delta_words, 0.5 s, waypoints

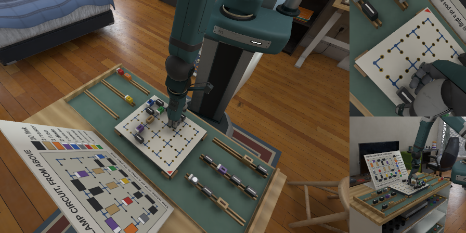R 61 524 377, 34 80 49, -45 60 -66, 22, tips 15 39 125, 23 75 99, 5 77 105. Base. Camera 599, 4 83 56, 100 -5 0

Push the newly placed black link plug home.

R left 12 up 3 near 19 tipaway 0 close 1t500499500i500500500m500500501 B500500500
